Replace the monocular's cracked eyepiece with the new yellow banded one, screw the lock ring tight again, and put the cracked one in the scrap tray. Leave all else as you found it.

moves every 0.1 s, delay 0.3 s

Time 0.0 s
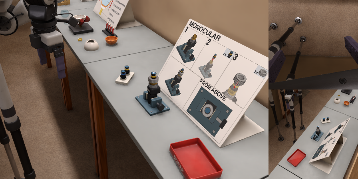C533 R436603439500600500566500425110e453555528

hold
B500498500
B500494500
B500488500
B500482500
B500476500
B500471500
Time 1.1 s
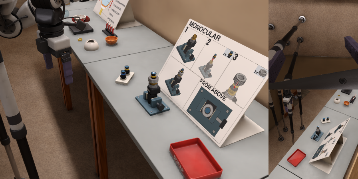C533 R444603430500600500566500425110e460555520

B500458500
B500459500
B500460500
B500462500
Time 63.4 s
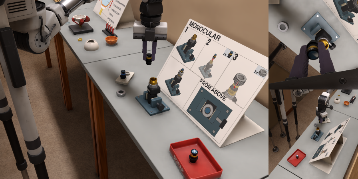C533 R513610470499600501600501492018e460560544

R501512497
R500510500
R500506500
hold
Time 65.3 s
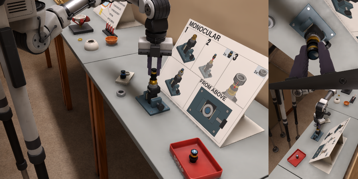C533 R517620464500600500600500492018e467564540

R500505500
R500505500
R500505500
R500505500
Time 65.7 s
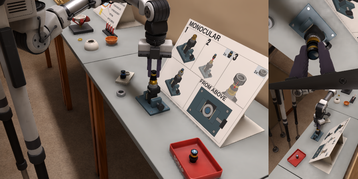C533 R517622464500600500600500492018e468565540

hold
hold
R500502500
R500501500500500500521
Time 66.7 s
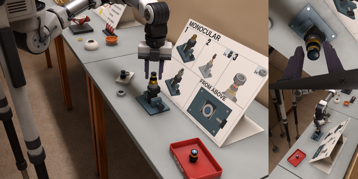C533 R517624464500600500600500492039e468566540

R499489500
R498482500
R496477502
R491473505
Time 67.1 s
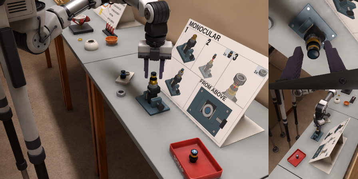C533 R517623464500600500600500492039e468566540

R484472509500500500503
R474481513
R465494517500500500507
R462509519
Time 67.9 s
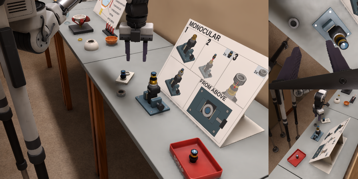C533 R497613474500600500600500492049e450561551

R485542507e491523510
R491541504
R495538502
R497532501
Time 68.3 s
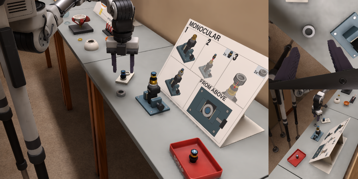C533 R489628479500600500600500492052e443568556

R498526501
R499519500
R500513500
hold
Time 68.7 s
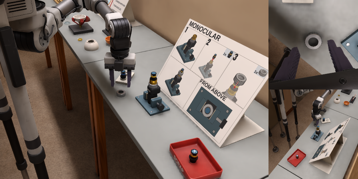C533 R486644479500600500600500492052e443576558

R500502500
hold
hold
R500504500
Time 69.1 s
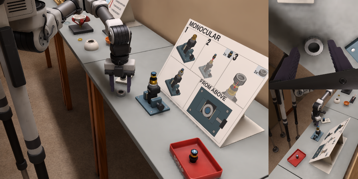C533 R486648480500600500600500492052e443579558

R500508500500500500503
R500509500
R500507500
R500504500
R500501500500500500503
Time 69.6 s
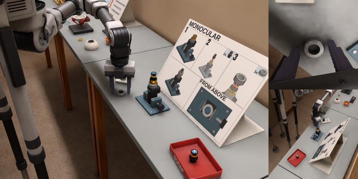C533 R486651479500600500600500492052e443580558

R500500500500500500495
R500500500500500500460
R500500500500500500460
R500500500500500500460
R500500500500500500460
R500500500500500500462
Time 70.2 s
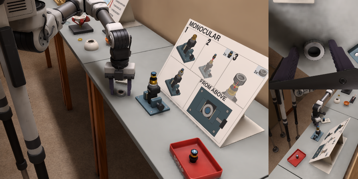C533 R486652479500600500600500492055e444581558

hold
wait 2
R500497500
R500493500500498500500
R500492500500491500500
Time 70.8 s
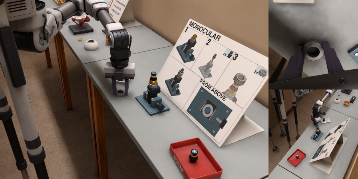C533 R486652479500600500600500492034e444581558

R500492500500484500500
R501491500500481500500
R501491499500481500500
R500490500500481501500
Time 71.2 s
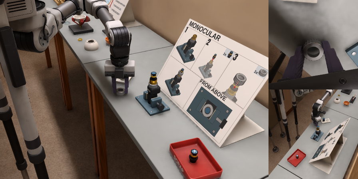C533 R486650479500600500600500501034e443579558

R500489500500481500500
R500488500500481500500
R500488500500481500500
R501488500500481500500
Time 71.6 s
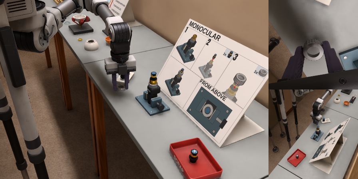C533 R486645479500600500596500530034e443577558

R501487500500481500500
R501486499500481500500
R501486499500481500500
R502485499500481500500
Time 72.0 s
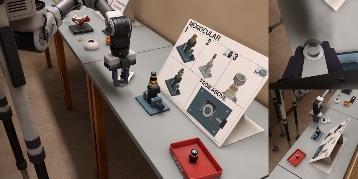C533 R487640479500600500583500556034e442573558

R502485499500481500500
R503485499500481500500
R503485498500480500500
R503484498500481500500
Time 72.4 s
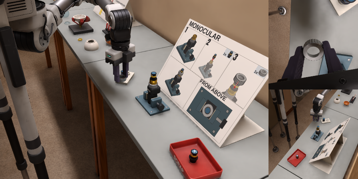C533 R487634479500600500564500577034e442568557

R504484497500481500500e500490496
R506484497500481500500
R507485497500481500500e505498497
R508485497500481500500e508504499
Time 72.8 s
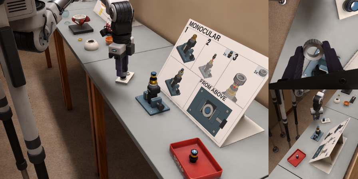C533 R488627478500600500539500592034e441562555

R508486497500481500500
R509487496500481500500
R510488495500481500500e510498495
R512489494500481500500e515507496
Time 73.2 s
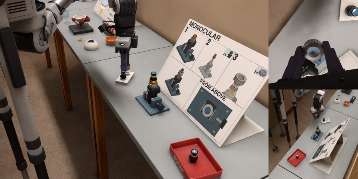C533 R491620477500600500511500599034e443561554

R513490494500481500500
R512491494500481500500
R512491494500481500500e511498494
R512493494500481500500e515508496
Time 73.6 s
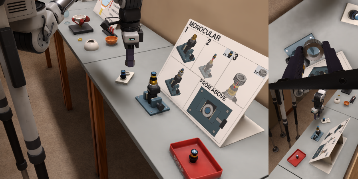C533 R496615475500600500482500598034e447560551

R513494494500480500500
R513495494500480500500
R512496493500481499500e511500493
R513497493500481499500e515510495
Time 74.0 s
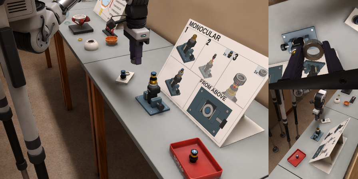C533 R501612472500600500455500589034e453559548

R513498494500481500500
R513499493500481500500
R512500493500481500500
R511502494500481500500e509500493
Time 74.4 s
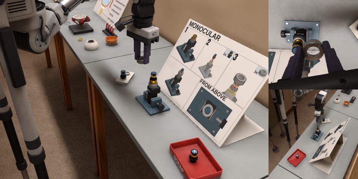C533 R507610469500600500431500572034e458559545

R511503496500481500500e512512496
R510504496500481500500
R509504495500481499500e508501495
R507505495500481499500
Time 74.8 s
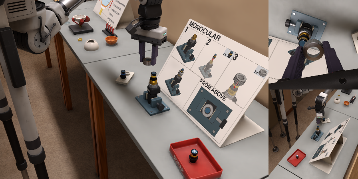C533 R512610466500600500413500549034e461557542

R506508497500481500500
R505508498500481500500
R503508499500481500500
R501507499500481500500
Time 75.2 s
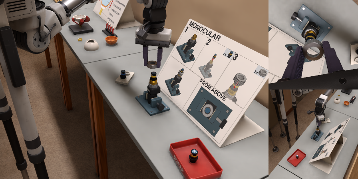C533 R515612464500600500403500522034e465559540

R501507499500482500500
R500504500500489500500
R500501500500496500500
hold
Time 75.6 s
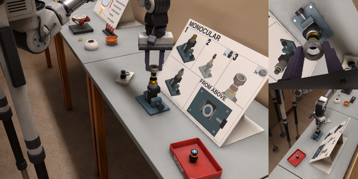C533 R517616464500600500400500494034e465557538

R500500500
hold
R500502501
R500504501
R500506500
